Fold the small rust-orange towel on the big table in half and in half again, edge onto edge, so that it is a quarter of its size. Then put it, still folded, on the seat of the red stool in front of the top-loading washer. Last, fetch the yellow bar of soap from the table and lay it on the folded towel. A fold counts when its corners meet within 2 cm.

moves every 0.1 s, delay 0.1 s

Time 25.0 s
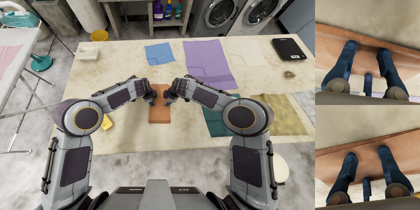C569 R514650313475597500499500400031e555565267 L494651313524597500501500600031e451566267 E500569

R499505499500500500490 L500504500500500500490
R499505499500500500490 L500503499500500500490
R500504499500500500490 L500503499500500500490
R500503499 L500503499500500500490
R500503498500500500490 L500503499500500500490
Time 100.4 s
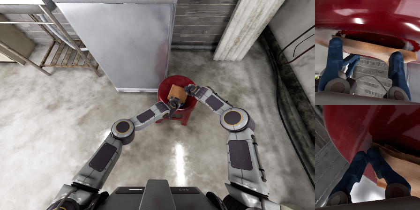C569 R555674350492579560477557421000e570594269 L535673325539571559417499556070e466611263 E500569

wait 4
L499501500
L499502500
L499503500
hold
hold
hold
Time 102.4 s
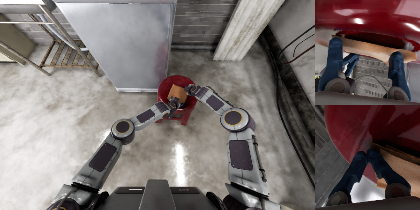C569 R555674350492579560477558421000e571594269 L535674325539571559417499556071e466612263 E500569

R503501495
R503501495
R502502495
R502502495
hold
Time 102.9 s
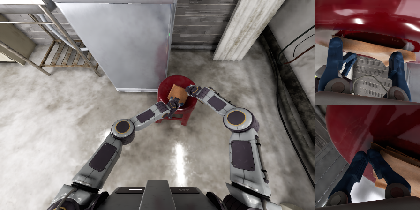C569 R557674348492579560477558422000e573593268 L535674325539571559417499556071e466612263 E500569

L499502499
hold
hold
L499503499
hold
hold
hold
hold
hold
L499502499
hold
hold
L499503499
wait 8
R500494499 L499497499
R501486498500500500514 L499492500
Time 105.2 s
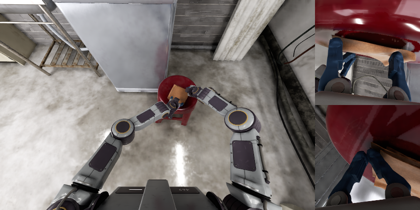C569 R557673348492579560477557421000e574592268 L535673324539571559417499556071e466611263 E500569

R502481491 L499490501
R502480482500500500528 L501489502500499500500
R504482473 L501492504
R504484466500500500538 L501494503500498500500
R504488462499501499500 L500496503
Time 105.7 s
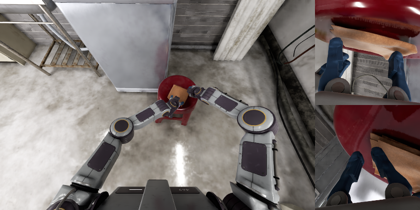C569 R558666340492579561477558422021e581582265 L535670325538571559416499555070e465609264 E500569

R503490461497502498535e521480487 L500496503500498500500
R504495462495504495500 L500497504
R505499463493506492527
R505502465491508490500 L501499503500499500500
R505504467491508489515 L500500502
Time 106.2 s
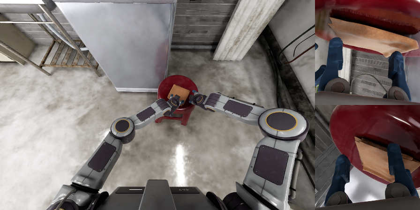C569 R560664323504584554476554419068e586574262 L535668327537571560415499553070e467609264 E500569

R504504472492507490500 L500500502500499500500
R504503477494506492500
R503502485 L501500501500499500500
hold
hold
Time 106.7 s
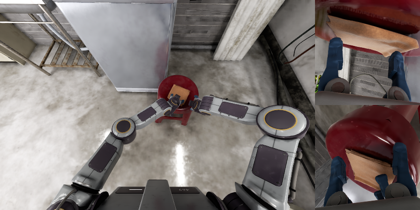C569 R561664316514586549475551417072e582572263 L535668327536571560415499552070e468608263 E500569

R500500500499500499500 L500500500
R500500500
hold
hold
R499500500 L499500500
R497500501 L497500501 B500500497
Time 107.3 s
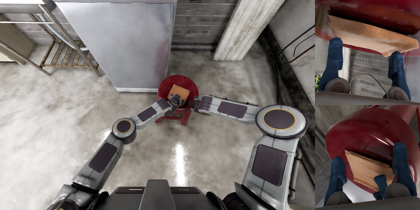C569 R561664316514587548476550417072e582572263 L535668327536571561415499552070e468608263 E500569

R494500503500499500500 L494500502500499500500 B500500494
R491500504500498500500 L491500503500498500500 B500500491
R489500506500497500500 L488500503500497500500 B500500489
R486500507500496500500 L484500504500496500500 B500500486
R483500508500496500500 L480500504500496500500 B500500483
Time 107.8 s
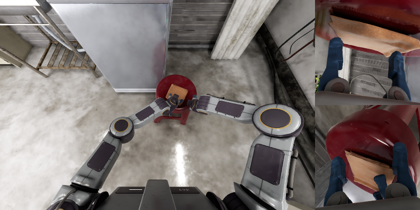C569 R558664318513587548478550416072e579572265 L531668328534571562413499549070e464608265 E500569

R480500509500495500500 L478500505500495500500 B500500481
R477500509500495500500e487505506 L476500505500495500500 B500500480
R476500510500495500500 L474500505500494500500 B500500478
R474500510500494500500 L472500505500494500500e477502504 B500500477
R473500510500494500500 L471500504500494500500e475504503 B500500476
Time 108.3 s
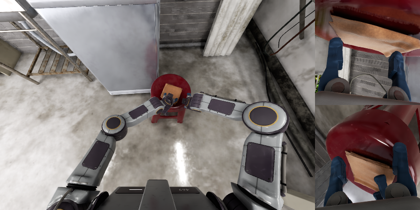C569 R549665322510587549484550415072e573574267 L522669330529571564410499543070e456609267 E500569

R472500510500493501500 L471500504500494500500 B500500476
R472500509500494500500 L471500503500494500500 B500500476
R473500508500494500500 L471500503500494500500 B500500477
R473500508500494500500 L472500502500494500500 B500500477
R474499507501494500500 L473500502500494500500 B500500478
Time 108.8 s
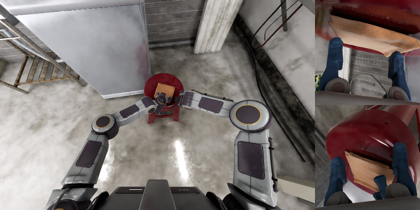C569 R537665325505587549492550414072e565576269 L510669332524571566406499535070e446609268 E500569

R475500506501495500500 L475501501500495500500 B500500480
R478500505500495500500 L478500501500495500500 B500500482
R480500505500496500500 L480500501500496500500 B500500485
R483500504500496501500 L483500501500496500500 B500500487
R487500503 L486500500 B500500490
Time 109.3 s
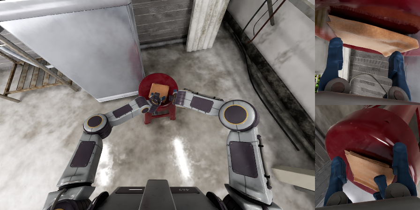C569 R528665328502587550498550413072e559577270 L501669332519571568404499528070e439609267 E500569

R490500502500498500500 L489500500500498500500 B500500492
R494500501 B500500495
R497500500500499500500 L496501500
hold
R500500500
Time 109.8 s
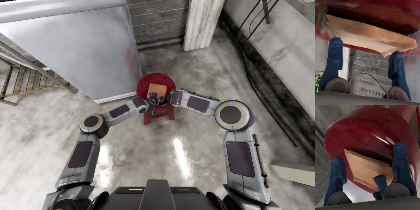C569 R526665328500587550499550413072e557577270 L498669332518571568404499527070e437609267 E500569

hold
hold
L502501504500499500485
L504501508
L505502512500498499500
L506503513500498499500
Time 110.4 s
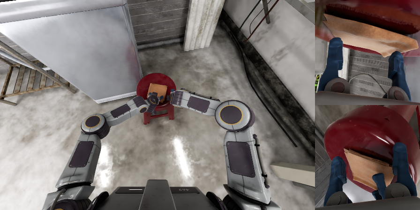C569 R526665328500587550499550413072e557577270 L498669334518571568403499526066e440609268 E500569

L505506512500498499500
L504508509
L502507506
hold
L500501501
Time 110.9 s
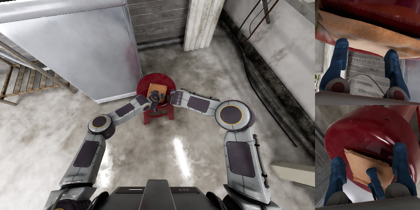C569 R526665328500587550499550413072e557577270 L500672338517571569403500524055e445610267 E500569

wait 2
L500501500
L500502500
L500504500
L500504500
L501505500
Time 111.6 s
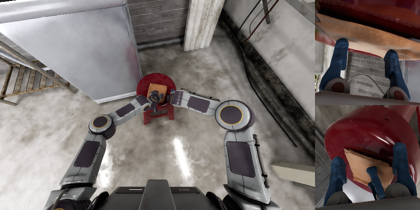C569 R526665328500587550499550413072e557577270 L500673338517571569403500524055e445610267 E500569

L501505500
L501505499
L500506499
L500500499
hold
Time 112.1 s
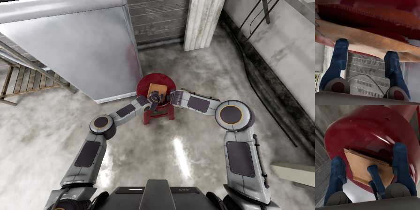C569 R526665328500587550499550413072e557578270 L500673338517570569403500524056e445611267 E500569

hold
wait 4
L500501499
L500502498500499500500
L499502494500497500500
L499502490500495500500
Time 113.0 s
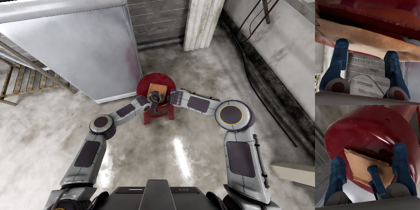C569 R526665328500587550499550413072e557577270 L500673338517571569403500523055e445610267 E500569

L499502486500493500500
L498502483500491500500
L498502482500490500500
L498502482500490501500
L498502482499491501500
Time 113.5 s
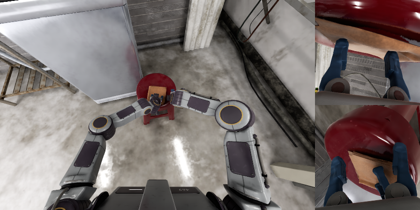C569 R526665328500587550499550413072e557578270 L500673331508570571401500512055e444612266 E500569

L498502483499491500500
L498503485499492500500
L498503488500494500500
hold
hold
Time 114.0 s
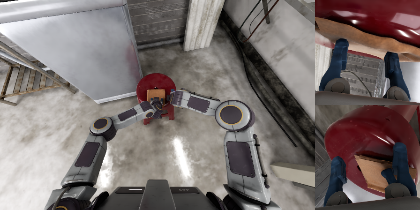C569 R526665328500587550499550413072e557578270 L499673326502570571400500502056e444614265 E500569

hold
hold
R501499492503499501487 L498491494500500502497
R501497485507498501483 L497481490501502504504
R501497479510496502500 L496478485504505509500
R500498478512496503483 L494482482507508513500
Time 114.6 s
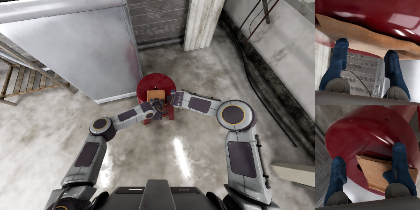C569 R526664325499583555501555417060e560575270 L499669323501569572400497504050e442613266 E500569

R499499479512495503500 L493489480509510517500
R498500479512495504496 L492492478510511519497
R498500479512496503500 L492494477510512519500
R498501479512496503496 L492494477510512519500
R498501481512496503500 L492496480510512519500
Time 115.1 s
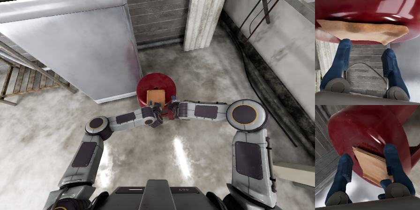C569 R525664317492574567503568426046e565574269 L496666315497560580405474516047e440612266 E500569

R498502484512495503500e507506500 L492498483510512520496
R498503488512496503500e504509501 L493500487510512520500
R498504490512496503495 L494502491511512520500
R497505492512496503500 L494503493511512519500
R496505492511495503497 L493504494510512519497
